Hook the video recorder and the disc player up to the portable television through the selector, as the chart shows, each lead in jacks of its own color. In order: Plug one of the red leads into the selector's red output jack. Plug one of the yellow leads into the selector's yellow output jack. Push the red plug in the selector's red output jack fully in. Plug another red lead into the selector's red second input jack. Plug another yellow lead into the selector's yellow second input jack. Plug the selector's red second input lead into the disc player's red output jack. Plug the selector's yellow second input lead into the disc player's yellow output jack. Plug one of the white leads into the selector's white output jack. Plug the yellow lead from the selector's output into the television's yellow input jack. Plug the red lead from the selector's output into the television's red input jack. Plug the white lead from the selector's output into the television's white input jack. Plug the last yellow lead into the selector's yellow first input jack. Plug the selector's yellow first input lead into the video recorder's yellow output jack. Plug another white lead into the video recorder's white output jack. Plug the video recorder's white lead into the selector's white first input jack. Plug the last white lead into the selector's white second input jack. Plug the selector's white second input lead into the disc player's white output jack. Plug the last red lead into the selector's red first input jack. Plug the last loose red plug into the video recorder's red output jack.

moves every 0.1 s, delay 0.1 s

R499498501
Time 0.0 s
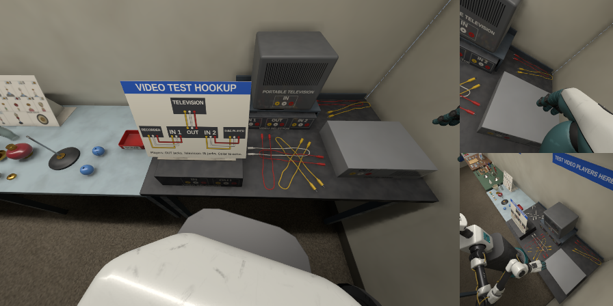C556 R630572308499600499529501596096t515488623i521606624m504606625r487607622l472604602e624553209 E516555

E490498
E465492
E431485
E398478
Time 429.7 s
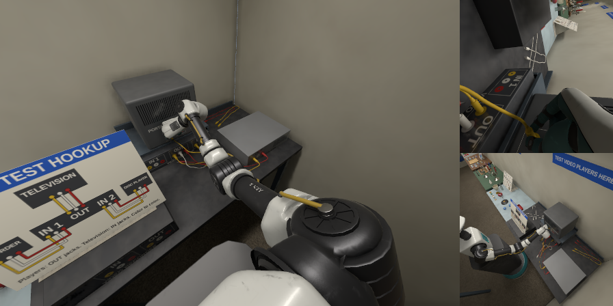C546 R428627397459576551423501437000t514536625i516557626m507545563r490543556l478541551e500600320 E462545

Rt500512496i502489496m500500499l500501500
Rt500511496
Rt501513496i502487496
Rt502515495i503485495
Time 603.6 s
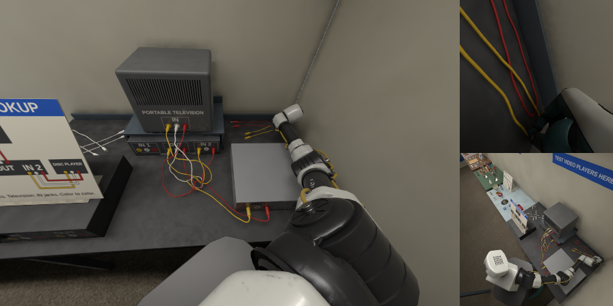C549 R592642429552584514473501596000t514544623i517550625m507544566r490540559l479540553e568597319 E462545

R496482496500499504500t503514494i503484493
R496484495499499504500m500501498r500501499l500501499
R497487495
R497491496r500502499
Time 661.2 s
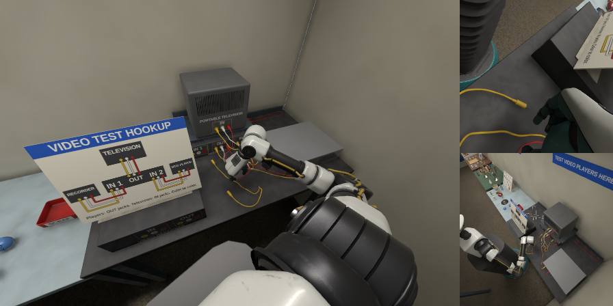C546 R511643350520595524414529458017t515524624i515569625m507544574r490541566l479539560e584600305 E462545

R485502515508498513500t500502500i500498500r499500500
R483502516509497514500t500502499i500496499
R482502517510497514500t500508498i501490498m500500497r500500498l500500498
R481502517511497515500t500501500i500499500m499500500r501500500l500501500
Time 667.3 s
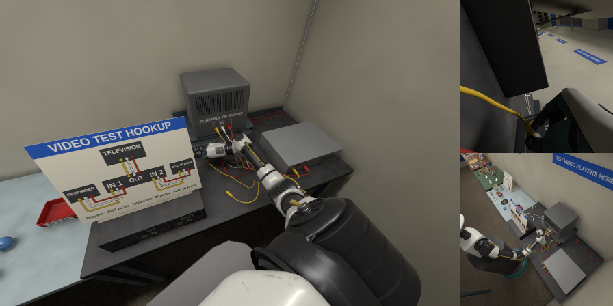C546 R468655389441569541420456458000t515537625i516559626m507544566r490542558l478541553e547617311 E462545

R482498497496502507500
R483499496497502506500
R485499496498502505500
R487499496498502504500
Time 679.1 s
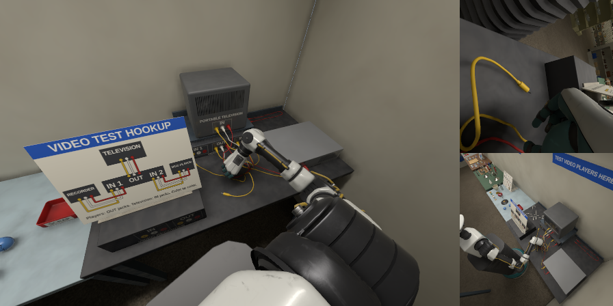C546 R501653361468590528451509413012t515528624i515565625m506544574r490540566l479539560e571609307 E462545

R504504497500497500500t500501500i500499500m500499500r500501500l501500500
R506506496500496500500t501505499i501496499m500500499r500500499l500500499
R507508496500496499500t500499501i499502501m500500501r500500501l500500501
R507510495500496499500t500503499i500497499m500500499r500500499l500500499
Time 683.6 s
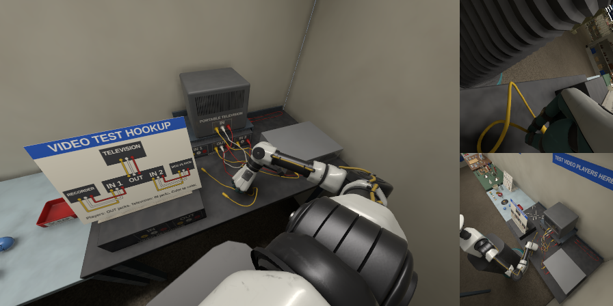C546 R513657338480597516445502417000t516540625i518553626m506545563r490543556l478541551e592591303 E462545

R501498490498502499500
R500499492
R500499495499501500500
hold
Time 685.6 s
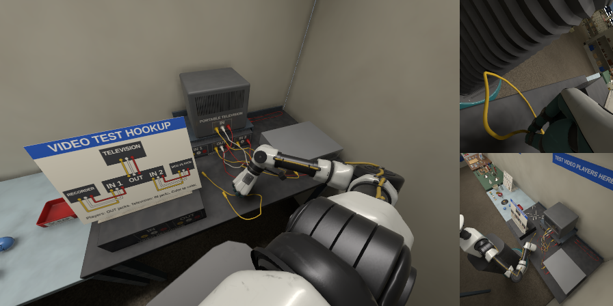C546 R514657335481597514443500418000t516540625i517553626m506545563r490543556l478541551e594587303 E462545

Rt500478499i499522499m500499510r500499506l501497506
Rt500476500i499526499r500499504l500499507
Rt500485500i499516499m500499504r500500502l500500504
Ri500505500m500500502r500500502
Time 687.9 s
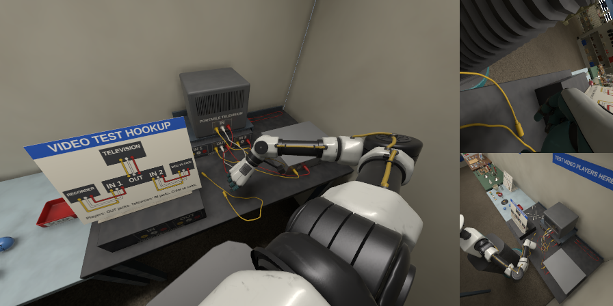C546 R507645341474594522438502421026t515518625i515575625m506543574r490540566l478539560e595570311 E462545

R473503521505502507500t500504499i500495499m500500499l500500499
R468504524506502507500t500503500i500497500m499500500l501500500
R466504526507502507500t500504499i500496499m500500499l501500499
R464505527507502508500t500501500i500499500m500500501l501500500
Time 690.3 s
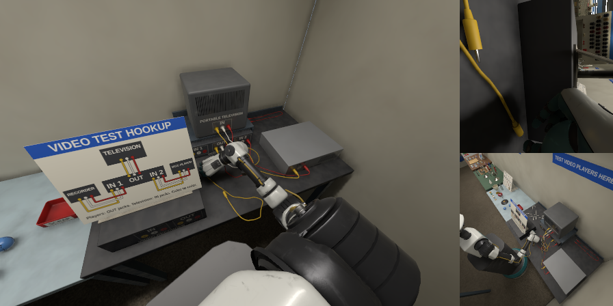C546 R471658367452575546431500428010t515529625i515565626m506543575r490540567l479539560e551624299 E462545

R496511499
R497512499501500501500
R497511499501500501500
R499509499
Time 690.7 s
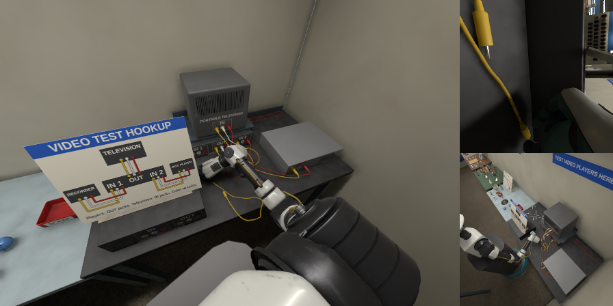C546 R469662367451574546431499428010t515529625i515565626m506543575r490540567l479539560e549625298 E462545

R499505499
hold
Rt501499500
hold
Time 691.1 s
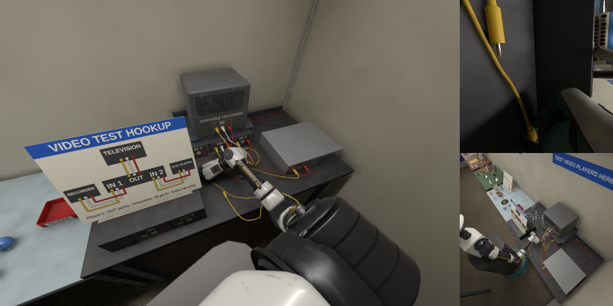C546 R469665368450573546431499428010t514529625i515565626m506543575r490540567l479539560e549626297 E462545

Rt502499500
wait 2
Rt502505500i501495500
R500499499
Rt501506500i501494500
Rt501505500i501493500
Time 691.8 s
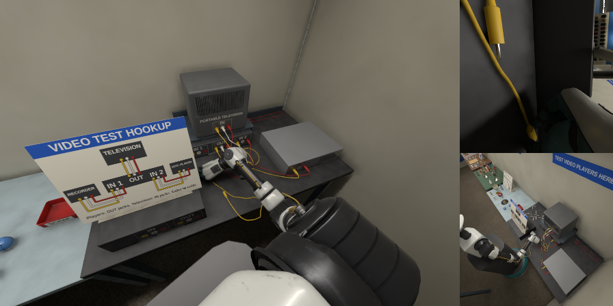C546 R469665367450573546431499428005t514533624i515562626m506543575r490540567l479539560e549626297 E462545

Rt501505500i501493500
Rt500505500i501492499
Rt501504498i501493497m500500499r500500499l500500499
Rt501509496i502488495m500500497r500500497l500500498
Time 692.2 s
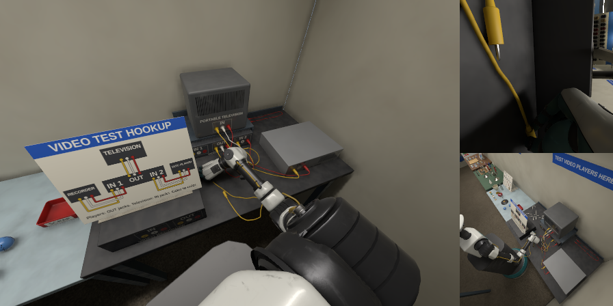C546 R469665367450573546431499428000t515535625i516559627m506543575r490540567l479539560e549626297 E462545

Rt502514495i503485494l501500497
Rm500500497r500500497
Rm500500497r500500497l501501497
R501499500499501500500t501513496i502486495m500500497r500500497
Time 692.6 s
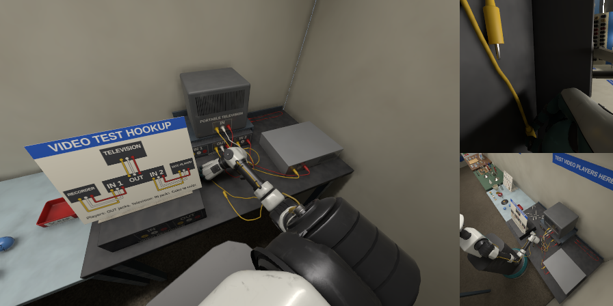C546 R469665367450573546431499428000t515536624i516558626m506543570r490540562l479539556e549626297 E462545

R501497500498502501500m500500497r500500497l500500498
R501495500497503502500m500500497r500500497l500500498
R500492500495503503500t501509497i501490497m500500497l500500498
R500491501494504504500t501506498i501494498m500500497r500501498l500501498
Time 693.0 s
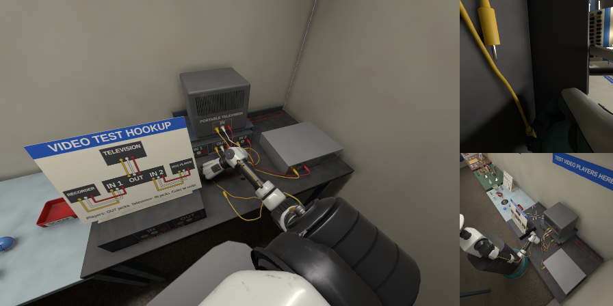C546 R469664367450574545429495430000t515536624i516557626m506544567r490540559l479540554e550625297 E462545

R499490502494505505500m500501498l500501499
R499491503495505506500r499502500l500501500
R498492503495505506500
R498494504494505506500
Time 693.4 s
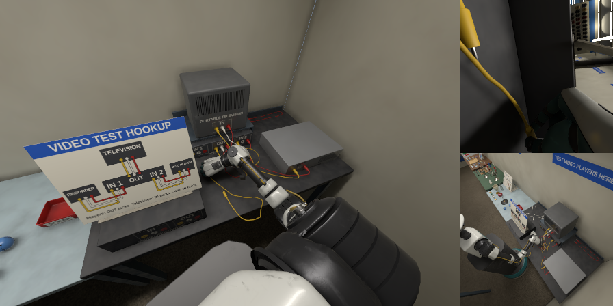C546 R469661369448574543425484435001t515535624i516558626m506545565r490541558l479541552e552624299 E462545

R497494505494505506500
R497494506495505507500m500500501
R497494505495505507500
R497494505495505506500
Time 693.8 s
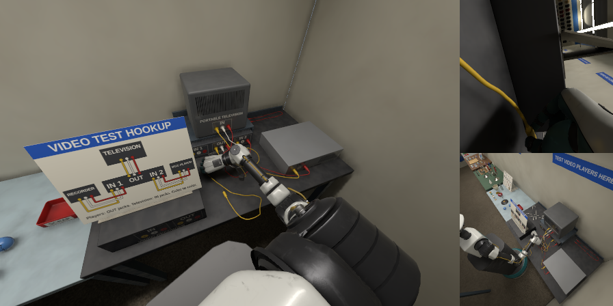C546 R468659371444572540423473442001t515535624i516558626m507545565r490542559l479541553e553623300 E462545

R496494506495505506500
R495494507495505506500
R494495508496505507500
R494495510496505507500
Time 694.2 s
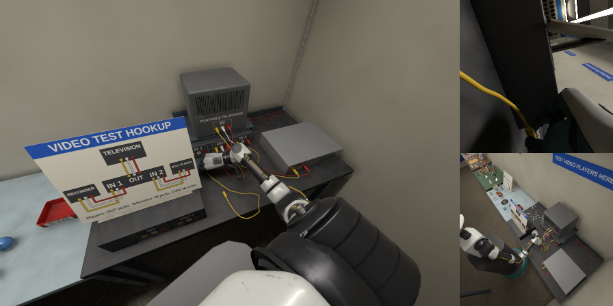C546 R466657374440570539422461451000t515539623i517553624m507545566r490542559l479541553e553622302 E462545

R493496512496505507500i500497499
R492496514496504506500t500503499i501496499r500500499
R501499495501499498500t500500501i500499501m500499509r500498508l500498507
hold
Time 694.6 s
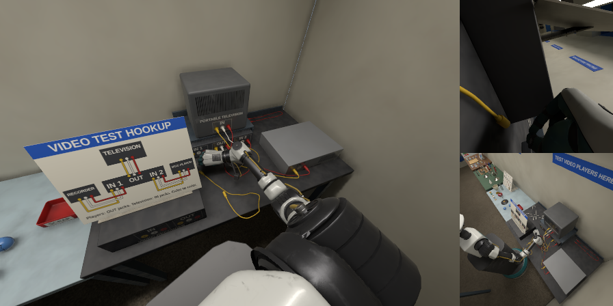C546 R464656379437567539423453457000t515540623i517552624m507544566r490542559l479541553e550621304 E462545

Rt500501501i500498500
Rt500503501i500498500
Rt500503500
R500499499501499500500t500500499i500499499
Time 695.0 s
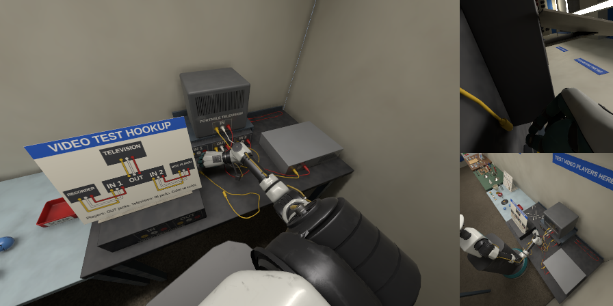C546 R465656376439569539422457454000t515540625i516553626m507544575r490540566l478539560e552622303 E462545

R500499498502498499500t500496499i500503499
R501499497504496497500t500492500i499509500
R501500496505493496500t500490500i499512500
R501500495506492495500
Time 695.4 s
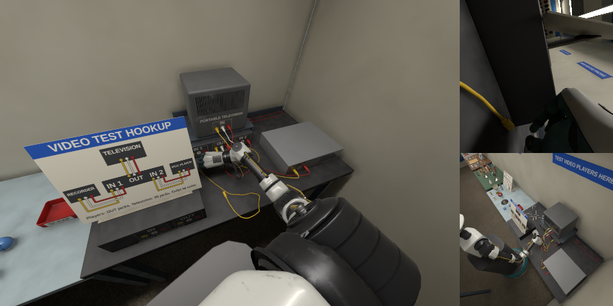C546 R466657376439569540423461449002t515534624i516558625m507544575r490540566l478539560e552621303 E462545

R501500495507491495500
R501500495508490494500
R501500495508489494500
R501501495509489493500
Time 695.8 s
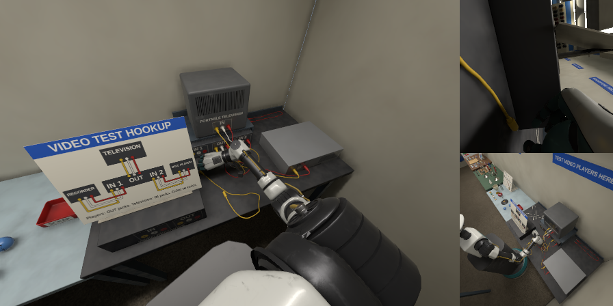C546 R466657374439569538428472436010t515529624i516565625m507544575r490540566l478539560e550621304 E462545

R502501495509490493500
R502500495508490494500
R502500494508490494500
R501500495508490494500
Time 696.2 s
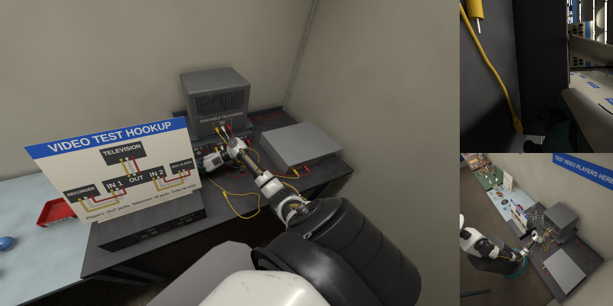C546 R467658372440570538436486424011t515529624i516565625m507544575r490540566l478539560e548621305 E462545

R501500495507492495500
R501499496505493496500
R501499497504495496500
R500499498503496497500
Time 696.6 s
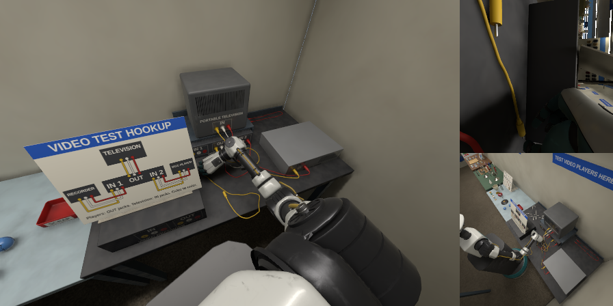C546 R468659371440571537445497417011t515529624i516565625m507544575r490540566l478539560e546621305 E462545

hold
R500499498
hold
hold
R496503498501502500500
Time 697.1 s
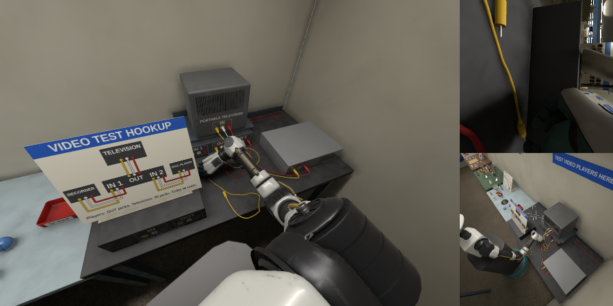C546 R468659370440571537447500415011t515529624i516565625m507544575r490540566l478539560e545622305 E462545

R493509498502505501500
R493513497
R495513498501503501500
R497508498
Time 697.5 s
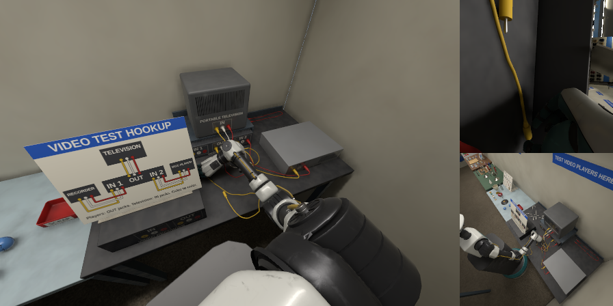C546 R466663370442570541443500418011t515529624i516565625m507544575r490540566l478539560e543623303 E462545

hold
Rt500501500
Rt501505499i501497499m500500499r500500499l501500499
Rt501510498i501492498m500500497r500500497l501500497
Ri501492498
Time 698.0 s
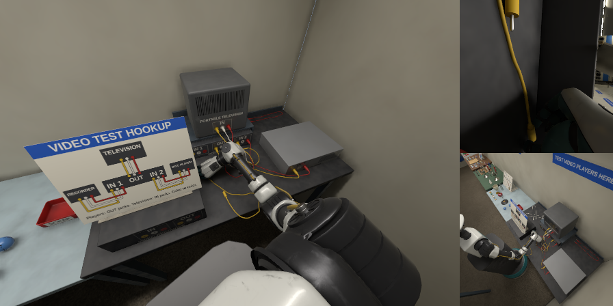C546 R465665370441570542442500418009t515530624i516564625m507544574r490540566l479539559e543624302 E462545

Rt501507498i501494498m500500497r500500497l501500497
Rt501500500i500500501m500500497r500500497l501501497
Rt500502500i500497500m500500497r500500497
Rt501506498i501493498m500500497r500500497l500500498
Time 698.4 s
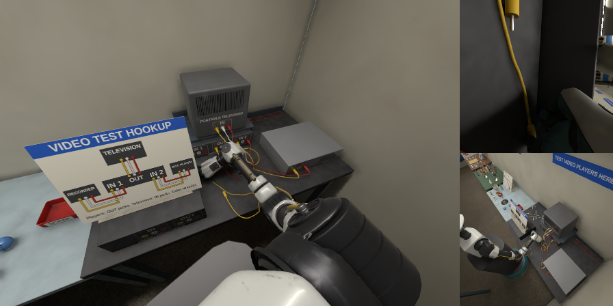C546 R465665370441570542442500418001t515536623i516560624m507544570r490540562l479539555e543624302 E462545

Rt501508498m500500497r500501497l500500498
Rt501509497i501491497m500500497
Rm500500497r500501498l500501498
Rm500500497r500501498
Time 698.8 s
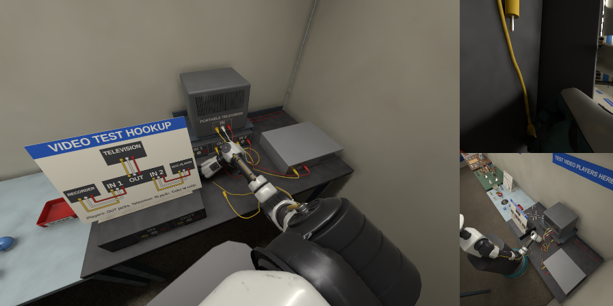C546 R465665370441570541442500418000t515536623i516559624m507544567r490540559l479540553e543624302 E462545

Rl500501499
Rt501508498m500501498r500501499l500501499
hold
hold
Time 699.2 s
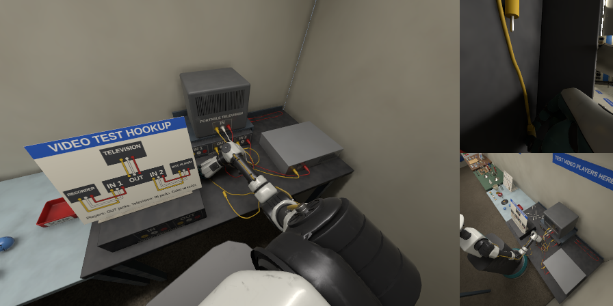C546 R465665370441570541442500418000t515537623i516559624m507544563r490541557l478541551e543624302 E462545

R500499501499502500500t501509497r500501499
R501498502499503500500
R501497503498505500500
R500495503498506500500t501506498i501492498
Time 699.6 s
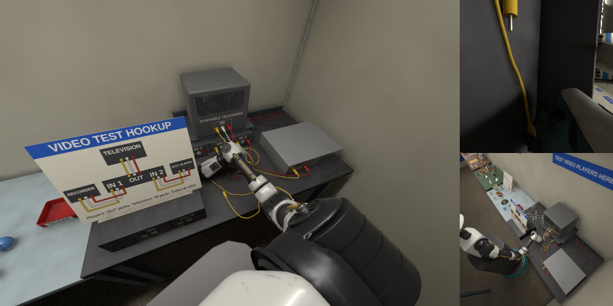C546 R466665371442570542441499420000t515537623i516559624m507545563r490542556l478541551e543624302 E462545

R499495505497506501500t501502499i501496499
R499495506497507501500t500501500i500498500m500500501r500500501l500500501
R499496508497507502500m500499502l500500502
R499497508497507502500t500503499r500500502
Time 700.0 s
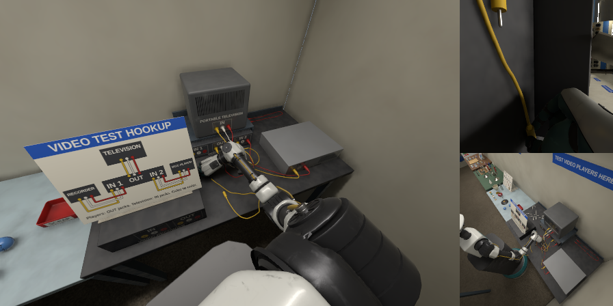C546 R466664373445571544434496425002t515535623i516559624m507545563r490543556l478541551e543624303 E462545

R499498509497507502500t501504499i501496499m499500502l501499501
R499498509497507502500
R499497509497507502500m500500501
R499496510497507502500
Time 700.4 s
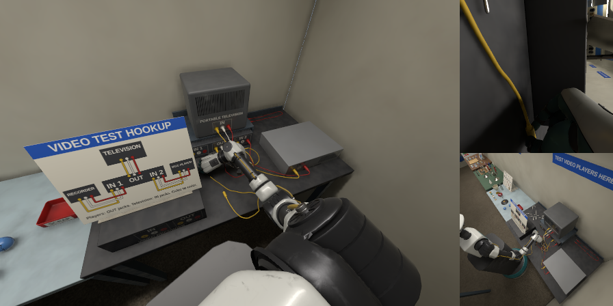C546 R466664377448572546427491432001t515536623i516559625m506544565r490542558l479541553e543623303 E462545

R498496510497507502500l500500501
R497496510497507503500
R497497510497507503500
R497496511497506504500
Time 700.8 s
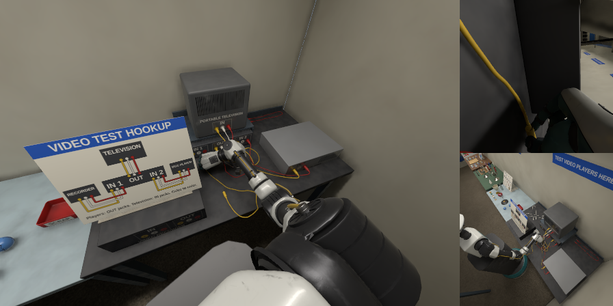C546 R465663381450573547422485440001t515536623i516559625m507544566r490542558l479541553e542622305 E462545

R496495510497506504500
R495495510496506504500
R496496508496505504500
R496496508497504503500
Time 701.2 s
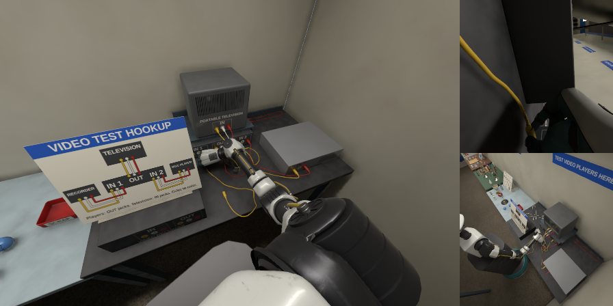C546 R464662386450572548418478448001t515536623i516559625m507544566r490542558l478541554e540621307 E462545

R497497506499503502500
R498497503499502502500
R499498501
hold
